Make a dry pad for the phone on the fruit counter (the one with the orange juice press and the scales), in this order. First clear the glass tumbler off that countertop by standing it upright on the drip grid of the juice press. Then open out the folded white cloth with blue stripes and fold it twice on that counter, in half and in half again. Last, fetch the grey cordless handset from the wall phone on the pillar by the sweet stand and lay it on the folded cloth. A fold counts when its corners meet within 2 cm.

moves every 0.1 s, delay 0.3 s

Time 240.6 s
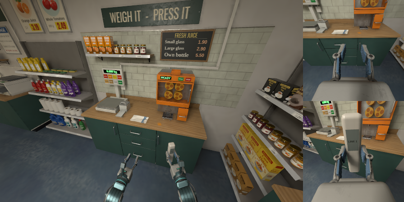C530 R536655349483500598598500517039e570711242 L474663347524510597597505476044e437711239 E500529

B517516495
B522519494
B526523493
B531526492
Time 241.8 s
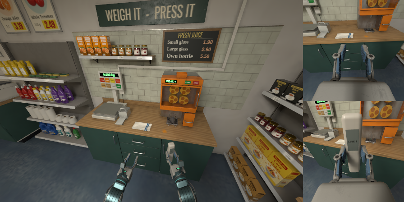C529 R535655349483500598598500517039e570711242 L473663348524510597597505476044e437711238 E500528

B555546486
B556547486
B556547486
B555547486
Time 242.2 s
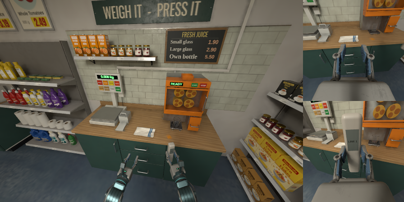C529 R536655349483500598598500517039e571711241 L474663348524510597597505476044e438711238 E500528

B555547485
B555547485
B553546486
B552545487
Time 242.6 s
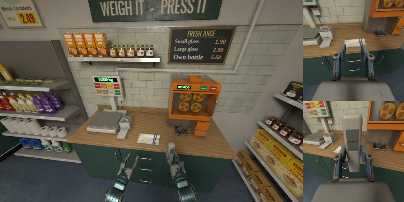C529 R536655349483500598598500517039e571711241 L474663348524510597597505476044e439711237 E500529

B550542487
B548540487
B545539488
B542536489
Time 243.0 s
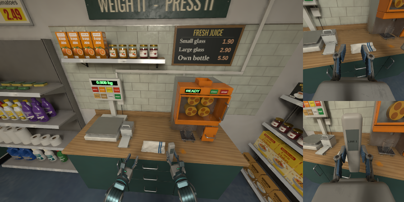C529 R536655349483500598598500517039e572711241 L474663347524510597597505476044e439711237 E500529

B539534490
B535530491
B532527492
B528524493
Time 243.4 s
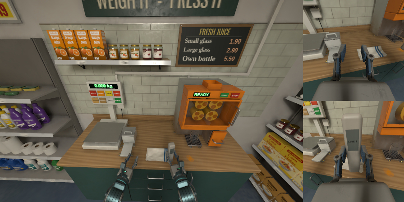C529 R536655349483500598598500517039e572711241 L474663347524510597597505476044e439711238 E500529

B524521494
B519517495
B514513496
B510509497
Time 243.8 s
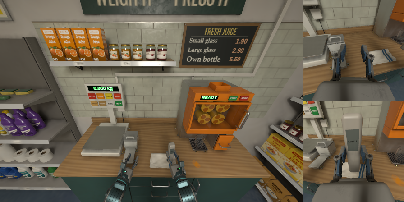C529 R536655349483500598598500517039e571711242 L474663347524510597597505476044e439711239 E500529

B506504498
hold
hold
hold
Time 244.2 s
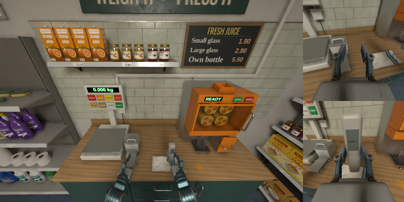C529 R537655349483500598598500517039e571711243 L475663347524510597597505476044e438711240 E500529

hold
hold
R499500501497498498500
R500502502494495496500
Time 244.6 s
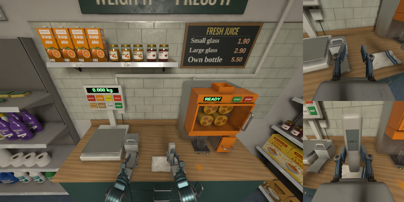C529 R536655349483500598598500517039e569711244 L474663348524510597597505476044e437711241 E500528

R500505504491493494500
R500507506489491492500 L501498499
R500507506488490491500
R500506505488490491500
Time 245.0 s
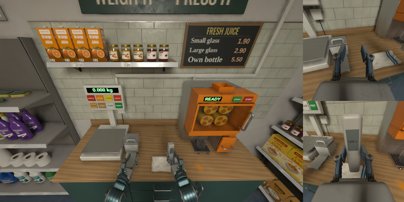C529 R536656350478507597597498522039e573710247 L474663348524510597597505476044e437711241 E500528

R499506505488490491500
R499507505487490491500
R500507505487490492500
R500507506487490492500
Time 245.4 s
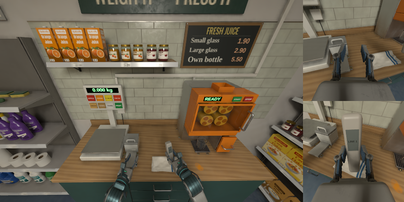C529 R535660353467527590592490537039e584704258 L474663348524510597597505476044e436711241 E500529

R500506506488490491500
R499506505488490491500
R500506504487490491500
R500506505487490492500
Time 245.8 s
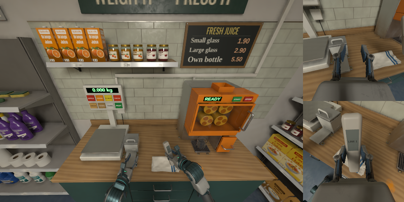C529 R535664356459549577584487553039e592696270 L474663347524510597597505476044e436711240 E500528

R499506505488490492500
R500506505488490491500
R500506505488490491500
R500506505488490491500
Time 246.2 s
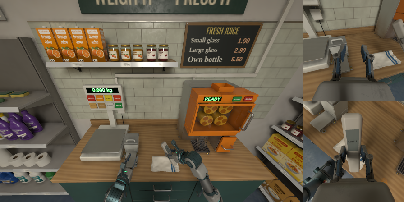C529 R535668359456567559573488568039e595687280 L474663347524510597597505476044e436711240 E500528

R499506504488490491500
R499506504488490491500e496477520
R498509504490490491500e501475518
R498511504492489490500e502475516
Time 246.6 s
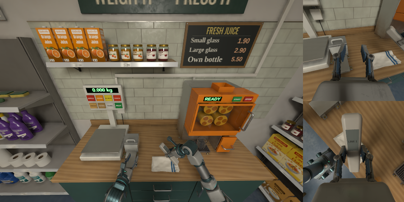C529 R535672361459583538560493580039e594679290 L474663347524510597597505476044e436711240 E500528

R497514503493488489500e500477514
R496515502494488489500e498478513
R496518502496487489500e495482512
R495519502497487489500e490488510
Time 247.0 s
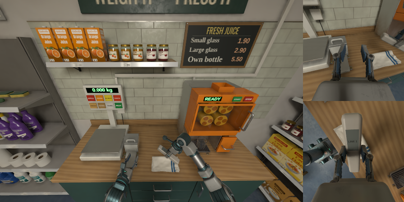C529 R534677364467593519545498589039e593669297 L474663347524510597597505476044e436711240 E500529

R494519501497487489500
R494519501497486489500
R495519502498486488500
R495519502498487489500
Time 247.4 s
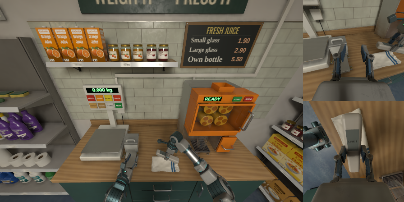C529 R532686365481598507526498597039e591661302 L474663347524510597597505476044e436711240 E500528

R496520501498491492500
R497522500499495495500
R498520499
R500516499500499499500
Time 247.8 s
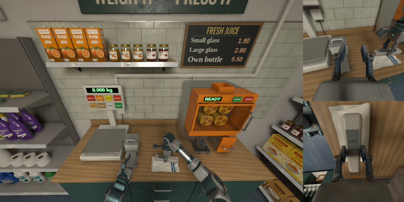C529 R530696366497600500506500600039e584659306 L474663347524510597597505476044e436711240 E500528

R501514499
R500513498
R500507498
hold
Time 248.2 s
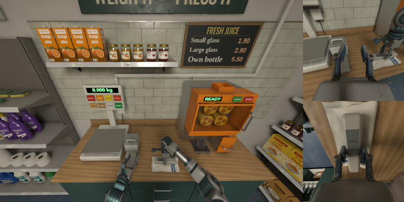C529 R529705367500600499502501600039e581661305 L474663347524510597597505476044e436711240 E500528

hold
R500498499501500500523
hold
hold
hold
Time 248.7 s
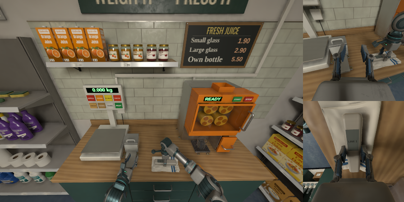C529 R530708366500600500502500600039e580663305 L474663347524510597597505476044e436711240 E500528

R500496499
R500488499
R500477498
R503464496500502501500
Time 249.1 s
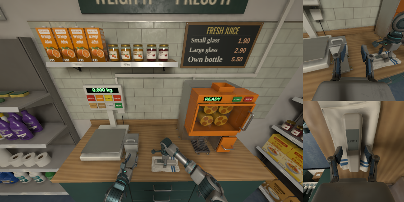C529 R530708367500600500502500600063e581663305 L474663347524510597597505476044e436711240 E500528

R507457493500504502500e516476506
R515460487501508504500e532473501
R523468481502513506500e543479492
R527474478501515508500e544487486
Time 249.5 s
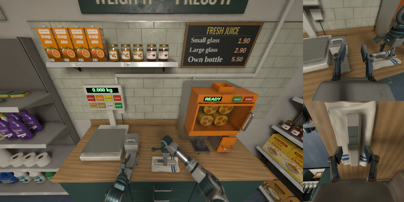C529 R530699366500600501503499600063e582660306 L474663347524510597597505476044e437711240 E500528

R528477477501515508500e540494482
R527478477501515507500
R526478477501515507500
R526479477501515507500
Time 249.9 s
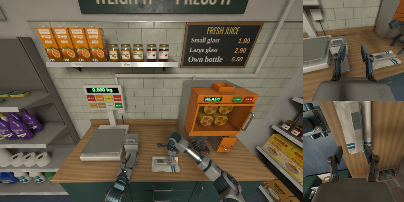C529 R539685359492600504520497598063e599651303 L474663347524510597597505476044e436711240 E500528

R525480479501514507500
R519484483501511506500
R513488488501508504500
R506494493
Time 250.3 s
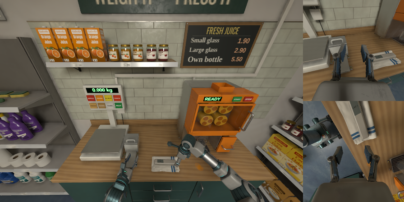C529 R550676350483598510542498591063e615650293 L474663347524510597597505476044e436711240 E500528

R501497497499501500500
hold
hold
hold
